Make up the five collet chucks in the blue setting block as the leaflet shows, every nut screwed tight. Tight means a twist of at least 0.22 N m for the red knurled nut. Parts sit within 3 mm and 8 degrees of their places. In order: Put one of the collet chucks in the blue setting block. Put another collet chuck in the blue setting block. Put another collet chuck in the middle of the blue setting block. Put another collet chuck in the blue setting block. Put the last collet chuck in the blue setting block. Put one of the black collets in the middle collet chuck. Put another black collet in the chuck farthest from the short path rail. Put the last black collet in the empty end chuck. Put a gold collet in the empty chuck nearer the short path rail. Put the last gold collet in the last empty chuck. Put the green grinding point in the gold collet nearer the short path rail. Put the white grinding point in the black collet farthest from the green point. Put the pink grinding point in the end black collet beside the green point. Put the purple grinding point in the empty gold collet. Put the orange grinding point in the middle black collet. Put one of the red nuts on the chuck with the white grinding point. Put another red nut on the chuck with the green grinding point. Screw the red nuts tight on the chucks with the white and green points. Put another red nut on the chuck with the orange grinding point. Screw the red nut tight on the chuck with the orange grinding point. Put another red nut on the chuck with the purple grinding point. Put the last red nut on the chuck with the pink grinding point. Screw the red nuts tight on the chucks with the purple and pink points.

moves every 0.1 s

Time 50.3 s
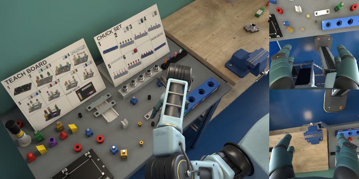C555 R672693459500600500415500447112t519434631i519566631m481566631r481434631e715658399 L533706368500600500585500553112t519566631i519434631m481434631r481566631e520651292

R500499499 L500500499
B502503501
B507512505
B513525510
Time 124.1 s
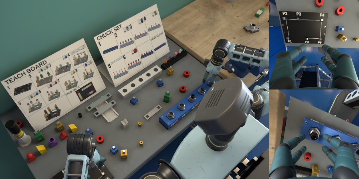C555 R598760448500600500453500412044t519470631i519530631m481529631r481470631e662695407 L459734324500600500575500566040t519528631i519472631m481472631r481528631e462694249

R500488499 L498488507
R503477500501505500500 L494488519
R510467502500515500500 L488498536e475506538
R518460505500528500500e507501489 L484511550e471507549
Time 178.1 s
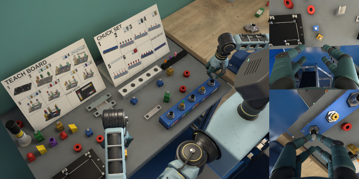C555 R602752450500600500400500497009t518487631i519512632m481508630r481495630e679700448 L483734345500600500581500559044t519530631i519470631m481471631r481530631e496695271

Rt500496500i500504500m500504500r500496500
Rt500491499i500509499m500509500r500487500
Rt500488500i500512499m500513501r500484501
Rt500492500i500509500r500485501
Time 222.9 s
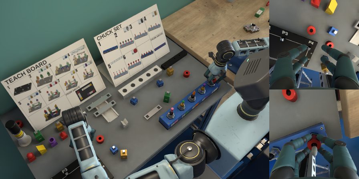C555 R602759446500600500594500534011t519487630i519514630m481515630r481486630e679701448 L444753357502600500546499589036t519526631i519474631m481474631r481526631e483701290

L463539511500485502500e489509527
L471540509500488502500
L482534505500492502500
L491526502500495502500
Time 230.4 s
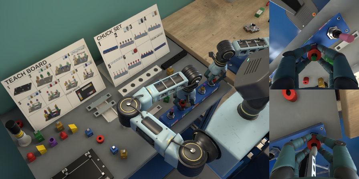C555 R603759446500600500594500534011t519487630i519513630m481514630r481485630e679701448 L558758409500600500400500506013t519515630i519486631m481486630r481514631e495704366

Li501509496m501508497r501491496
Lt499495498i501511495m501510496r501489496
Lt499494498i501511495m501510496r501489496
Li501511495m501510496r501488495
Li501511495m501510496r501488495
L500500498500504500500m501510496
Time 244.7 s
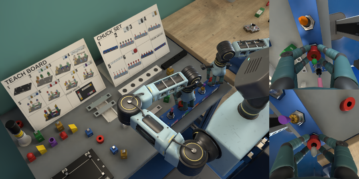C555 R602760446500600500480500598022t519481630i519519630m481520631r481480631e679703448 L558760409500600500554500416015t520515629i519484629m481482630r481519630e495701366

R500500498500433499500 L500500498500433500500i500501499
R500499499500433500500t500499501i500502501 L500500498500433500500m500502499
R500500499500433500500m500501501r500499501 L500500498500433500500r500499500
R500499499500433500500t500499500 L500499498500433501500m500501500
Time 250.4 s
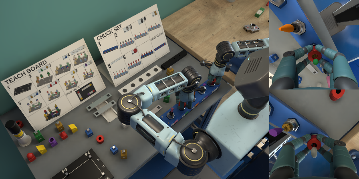C555 R602760446500600500534500594013t519485630i519514630m481515631r481486631e678703448 L558760409500600500503500400004t520510627i519490628m481486629r481515630e495700366

R500499498500566501500t500504499i500492497m500493497r500509497 L499499498500565500500
R500499498500565500500t500506498i500489496m500489496r500512495 L499499498500565500500
R500499498500551500500t500508497i500488495m500488495r500514494 L499499498500551501500
R500499498500529500500 L499499498500530501500
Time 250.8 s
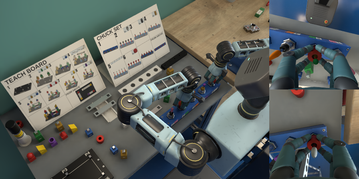C555 R602760446500600500590500544012t519486630i519514630m481514630r481486631e679703448 L558760409500600500433500426004t520510627i519490628m481486629r481516630e495699366

R500499498501511500500t499506498i500489496m500490496r500513495
Rr500512495
Rt499505498i500490496 L500499498500500500500
Rm500491497r500511496
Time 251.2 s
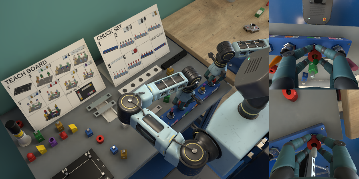C555 R602760446500600500594500535012t519486630i519514630m481514630r481486631e679703448 L558760409500600500425500434004t520510627i519490628m481486629r481516630e495699366

R500499499500499500500t500502499i500495498m500496498r500505498 L499499498500499500500t499490495i500520489m500524487r500474486
R500499499500498500500t500499500i500501500m500501500r500499500 L499499498500497500500t499499500i500507497m500511495r500487495
R500499498500484500500t500498500i500502500m500502500r500498500 L499499498500482500500t499508503i500493502m500497501r500501500
R500499498500462499500t500496500i500504500m500504500r500496500e499498502 L499499499500461500500t499511503i500489503m500492501r500506501
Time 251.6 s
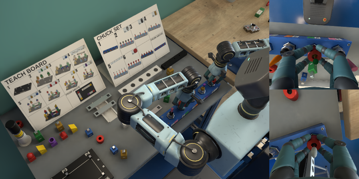C555 R602760446500600500592500540014t519484630i519515631m481515630r481484631e679703448 L558760409500600500429500429008t519513628i519488628m481485630r481516630e495699366

R500499498500445499500t500496500i500504500m500504500 L499500499500444500500t499511503i500488503m500492502r500506501
R499499499500437500500 L500500499500436500500i500490502m500493501r500506501
R500499499500435500500t500499500i500502500r500498500 L500500498500434500500t500502501i500493502m500497501r500503501
R500499499500434500500t500499500i500502500m500502500r500498500 L500499498500434500500t500499500i500499500m500499500r500501500
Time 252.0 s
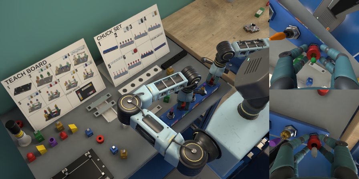C555 R602760446500600500542500591022t519481630i519519631m481519630r481481631e679703448 L558760409500600500495500400031t519523631i519476631m481477631r481522631e495700366

R500499499501434500500t500499501i500502500r500498500 L500499498500434500500i500502500m500501500
R500500499500434500500t500498501i500502500m500502501 L500499499500434500500i500503499r500499500
R500500498500435500500r500499500 L500500499500434500500
R500500498500435499500 L500500499500434500500m500501500
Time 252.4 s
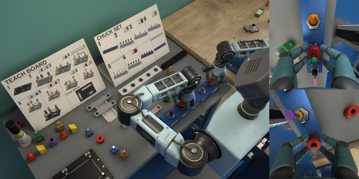C555 R602760446500600500463500593026t519479631i519521631m481521631r481479631e679703448 L558760409500600500569500428028t519522631i519478631m481478631r481522631e495701366

R500499498500435500500 L500500498500434500500
R500499499500434500500 L500499498500434500500
R500499499500434500500 L500499498500434501500
R500499499501434500500 L500499499500434501500
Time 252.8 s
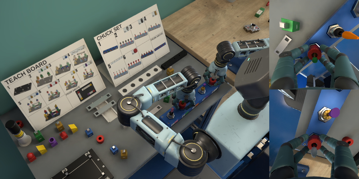C555 R602760446500600500407500537026t519479631i519521631m481522631r481479631e679703448 L558760409500600500600500501027t519522631i519478631m481478631r481521631e495702366

R500499499501435499500 L500500499500434501500
R500500499501435499500 L500500499500434500500
R499500498500434499500e497498503 L500500499500434500500
R499499498500434500500 L500500498500434500500
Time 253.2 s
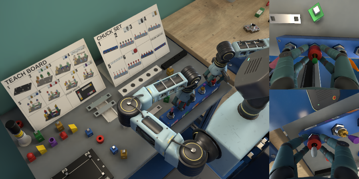C555 R602760446500600500409500458026t519479631i519521631m481522631r481479631e679703448 L558760409500600500567500574027t519522631i519478631m481478631r481521631e495704366

R500499499500434500500 L500499498500434501500
R500499499500435500500 L500499498500434501500
R500500499501435499500 L500499499500434500500
R500499498501435499500 L500500499500434500500e500501500
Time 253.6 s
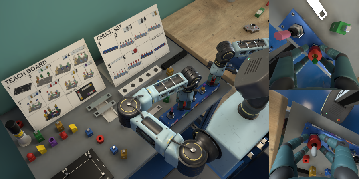C555 R602760446500600500468500405026t519479631i519521631m481522631r481479631e679702448 L558760409500600500492500600027t519522631i519478631m481478631r481521631e495705366

R500499498501434500500 L500500499500433500500
R500499498500434500500 L500500499500433500500
R500499499500434500500 L500499498500434500500
R500499499500435499500 L500500498500434500500
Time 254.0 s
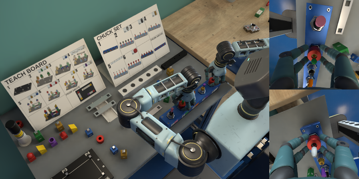C555 R602760446500600500547500412026t519479631i519521631m481522631r481479631e679703448 L558760409500600500422500562027t519522631i519478631m481478631r481521631e495706366

R500499499501435500500 L500500498500434500500
R500500499501435500500 L500500499500434500500
R500500498501448500500 L500499499500448500500
R500500498500470500500 L500499499500470500500
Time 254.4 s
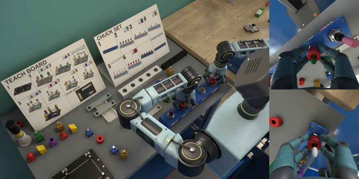C555 R602760446500600500595500469026t519479631i519521631m481522631r481479631e679703448 L558760409500600500401500489027t519522631i519478631m481478631r481521631e495708365

hold
R500499499
hold
Rt499501500m500498500r500501500 Lt500498500i500501500m500501500r500499500
R500499499500501500500t499505500i500496500m500494500r500505500 L500500498500501500500t500495500i500505500m500505500r500495500
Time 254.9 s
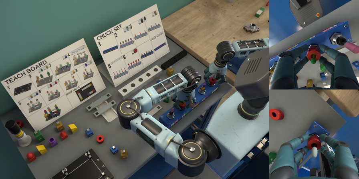C555 R602760446500600500598500479026t519479631i519521631m481521631r481479631e679703448 L558760409500600500402500479027t519521631i519478631m481478631r481521631e495708365

R500499499500502500500 L500500498500503500500t500495500
R500499498500504500500t500505500i500496500m500494500r500505500 L500500499500504500500t500495500i500505500m500505500r500495500
R500499498501505500500t500503500i500496500m500499500r500504500 L499500499500505500500t500499500i500501500m500502500r500499500
R500500498501508500500t500505498i500493498m500491497r500509497 L499500498500508500500t500492497i500511496m500513495r500487495
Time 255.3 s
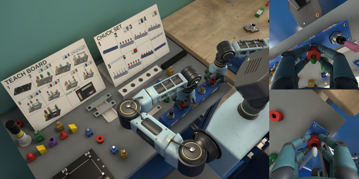C555 R602760446500600500597500475018t518483631i519517631m481517632r481483631e679703448 L558760409500600500401500483017t519516631i519483631m481482632r481517631e496708365

R500500499500512500500t500513494i500482492m500479490r500520491 L500499498500512500500t500486493i500522490m500524489r500477489
R500500499500524500500t500518492i500474487m500471485r500527486 L500499498500524500500t500487494i500520491m500522490r500479490
R500499499500540500500t500515493i500478489m500476487r500523488 L500499499500540500500t500490496
R500498498500553500500t500513494i500480490m500477488r500521489 L500499498500554500500t500491496i500517492
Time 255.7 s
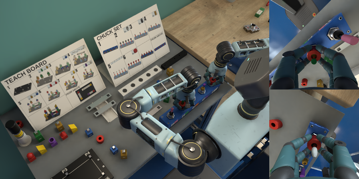C555 R602760446500600500586500450010t519487630i519513629m481513630r481487630e679703448 L558760409500600500401500511008t519511629i519487630m481485630r481515630e495707365

R500498499500558500500t499514494i500478489m500475487r500524488 L500499498500560500500t499489495i500521489m500524488r500477488
R500498499500560500500t499516493i500475487m500473485r500526486 L500499498500561500500t499487494i500523487m500527486r500474486
R500498498500560500500t499518491i500473484m500470482r500529483 L500499498501561500500t499486493i500525485m500529484r500472484
R500499498500560500500t499517492i500473485m500471483r500528484e499496502 L500499498501561500500i500525486m500528484
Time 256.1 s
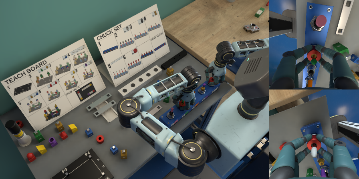C555 R602760446500600500531500405009t519488629i519513629m481513630r481487630e679703448 L558760409500600500434500575006t519510629i519488629m481486630r481515630e495706366

R500499498500560500500t499516492i500474485r500527484 L500499498500562500500i500524487m500527485r500472485
R500498499500560500500i500475486m500473484r500527485 L499498498500562500500i500523487r500473485
R500498499500560500500 L499498498500561500500
R500498498500560500500 L500498497500561500500
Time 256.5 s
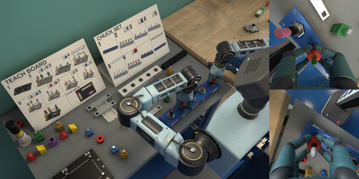C555 R602761446500600500458500409009t519488629i519513629m481513630r481487630e679702448 L558760410500600500504500600006t520510628i519488629m481486630r481515630e495704366

R500499498500560500500 L500499497500561500500
R500499498500553500500 L500499497500554500500
R500498498500541500500 L500499498500542500500
R500498498500531500500 L500498498500531500500
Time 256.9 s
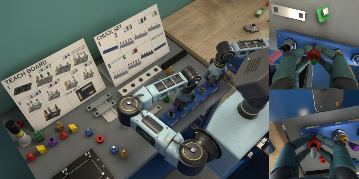C555 R602761446500600500412500453009t519488629i519513629m481513630r481487630e678703448 L558760410500600500565500576005t520510628i519488629m481486630r481515630e495703366

R500498498501527500500t499512495i501479490m501477488r501522489 L499498498500527500500t499488494m500526486r500473486
R500498498501525500500t499509496i501484492m501481491r501518491 L499499497500525500500
R500498498500525500500m501481491r501518491 L499499497500525500500
R500498499500525501500t499512495i501481491m501478489r501521490 L500498497500525500500
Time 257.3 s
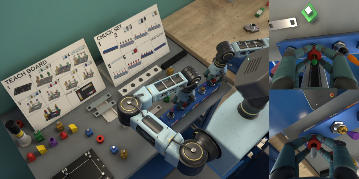C555 R602761446500600500401500484010t519487629i519513629m481513630r481487630e678703448 L558761409500600500586500551005t520510628i519488629m481487630r481515630e495703366

R500498499500526501500t499515493i501477487m501474485r501525486 L500498498500525500500i500522488m500524486r500474486
R500498498500526500500t499518491i501473484m501470482r501529483 L500498498500525500500
R500498498500526500500i501473484m501470482r501529483 L500498498500526500500
R500498498500525500500i501474485m501470482r501528483 L500498497500526500500
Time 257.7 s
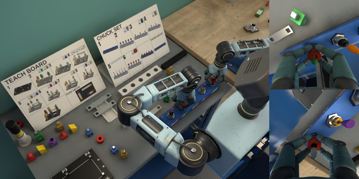C555 R602761446500600500401500515009t519487629i519513629m481513630r481488630e679703448 L558760410500600500597500522005t520510628i519488629m481487630r481515630e495702366

R500498498501526500500i501474485m501470482r501528483 L500498497500526500500t498489495m500523488r500475487
R500499498500497500500 L500499498500496500500
hold
L500499498500488500500
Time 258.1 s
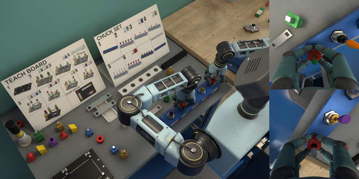C555 R602761446500600500402500521009t519488629i519512629m481513630r481488630e679703448 L558761409500600500599500516005t521510628i519488629m481488630r481514630e495702366

hold
hold
Rt499514494i501477488m501475486r501524487 L500499498500508500500t498492497i500517492m500518491r500479490
Rt499511496i501482492m501479490r501519490 L500499498500517500500t498495498i500513494m500514493r500483492
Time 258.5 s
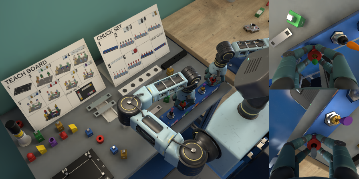C555 R602761446500600500402500520009t519488629i519513629m481513630r481488630e679703448 L558761410500600500599500515005t521510628i519488629m481488630r481514630e495702366

Ri501482491m501479489r501520490 L500499498500523500500
Ri501482491m501479490r501520490 L500499498500525500500t498493497i500515493m500516492r500481491
Rt499511496i501482492m501480490r501519491 L500499498500525500500t498491496i500518491m500519490r500478489
Rt499510496i501483492m501480491r501519491 L500499498500524500500t498489495i500521489m500522488r500475487
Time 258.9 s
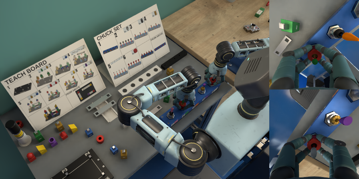C555 R602761446500600500402500520010t519487629i519513629m481513630r481487630e679703448 L558761410500600500599500487006t521509628i519488629m481488630r481515630e495702366

Ri501484492m501481491r501518491 L500499498500499500500m500521488
Ri501483492m501481491r501518491 Lt497491495
Ri501483492m501481491r501518491
Ri502483492m502481491r502518491
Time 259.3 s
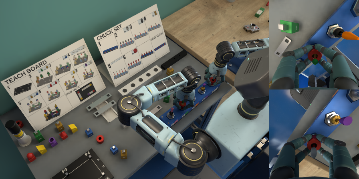C555 R602761446500600500402500520010t519487630i519513630m481513630r481487630e679703448 L558761410500600500599500488005t521509628i519488629m481489629r481514630e495702366

Ri502483492m502481491r502518491
Rt499509497i501485493m501483492r501517492 Lt499490495
Rt499504499i501493497m501492497r501508497 Lt499494497i500516492m500516491r500480490
Rt500499500i500501500m500501500r500499500 Lt499504501i500503498m500502498r500494497
Rt500498500i500503500m500503500r500497500 Lt499514503i500489502m500489501r500508501
Rt500496500i500504500m500504500r500496500 Lt499516503i500486502m500485502r500512501
Rt499486500i500514500m500514500r500486500 Lt498516502i500485502m500484502r500513501
